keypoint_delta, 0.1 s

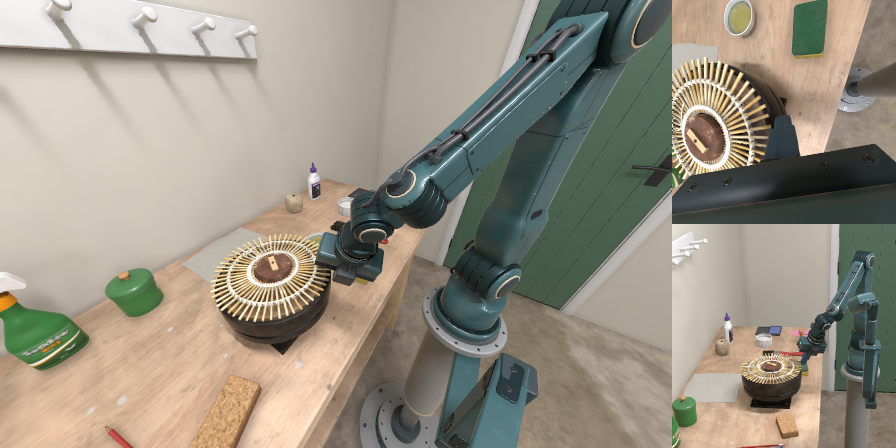R 5 358 331, -19 91 37, 96 26 -14, 0. Camera 505, 0 56 83, 100 0 0

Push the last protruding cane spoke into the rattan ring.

R517470497500500500500500500
